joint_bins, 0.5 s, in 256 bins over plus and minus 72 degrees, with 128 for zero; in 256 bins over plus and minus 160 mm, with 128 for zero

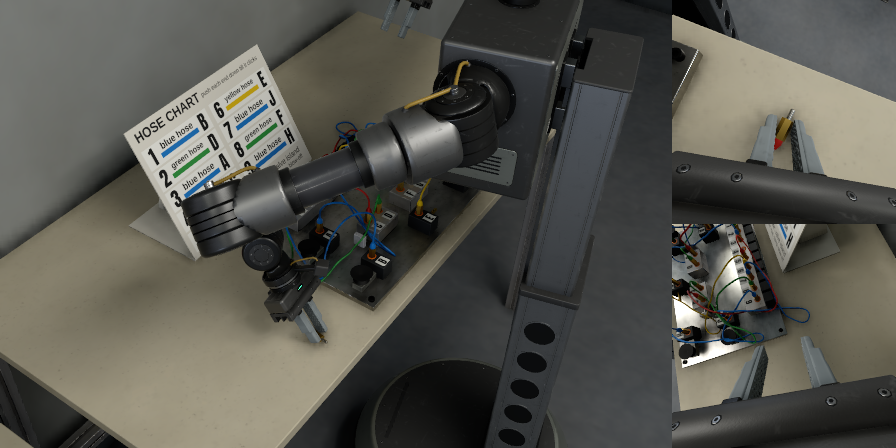R joints 105 92 -110 116 -60 22 -130, 383 -440 244, 20 54 -82, 94 -35 0, 40. L joints 74 39 -122 107 -69 4 150, 278 319 17, -52 5 -85, 11 99 0, 18. Torso joints 873. Base. Camera -115 1291 1232, 26 -70 -67, -93 -36 1

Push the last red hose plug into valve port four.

128 128 128 128 128 128 128 94 123 100 109 78 113 182 96 43 128 128 128 128
